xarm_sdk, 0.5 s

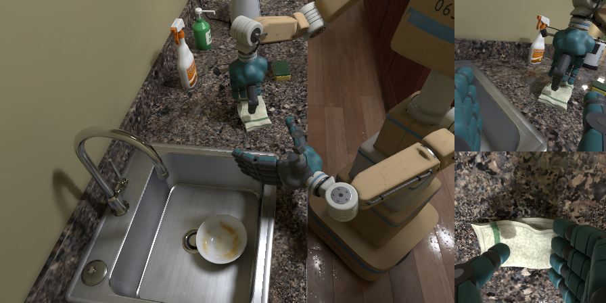R 470 -413 930, -2 -1 -100, -44 -90 2, 62, tips 0 -45 180, 43 43 183, 14 43 183, -14 43 183, -43 43 183. L 591 -168 991, 0 -99 -11, -97 -2 23, 156, tips 0 97 180, 43 -93 183, 14 -93 183, -14 -93 183, -43 -93 183. Camera 974 258 1650, -32 -56 -77, -81 58 -8
right.set_servo_cartesian([470.4, -412.7, 930.2, 178.8, 0.5, -26.0])
right.set_gripper_position(335)
right.move_thumb(0.0, -44.8, 180.2)
right.move_index(42.7, 42.6, 183.3)
right.move_middle(14.2, 42.6, 183.3)
right.move_ring(-14.2, 42.6, 183.3)
right.move_little(-42.7, 42.6, 183.3)
left.set_servo_cartesian([591.4, -168.1, 991.1, 115.6, -75.5, -25.1])
left.set_gripper_position(850)
left.move_thumb(0.0, 96.6, 180.2)
left.move_index(42.7, -93.4, 183.4)
left.move_middle(14.2, -93.4, 183.4)
left.move_ring(-14.2, -93.4, 183.4)
left.move_little(-42.7, -93.4, 183.4)

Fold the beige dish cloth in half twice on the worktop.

right.set_servo_cartesian([477.2, -411.0, 919.3, 178.7, 0.0, -26.6])
right.set_gripper_position(336)
right.move_thumb(0.0, -44.6, 180.0)
right.move_index(42.7, 42.7, 183.2)
right.move_middle(14.2, 42.7, 183.2)
right.move_ring(-14.2, 42.7, 183.2)
right.move_little(-42.7, 42.7, 183.2)
left.set_servo_cartesian([591.1, -168.3, 991.2, 115.6, -75.5, -25.1])
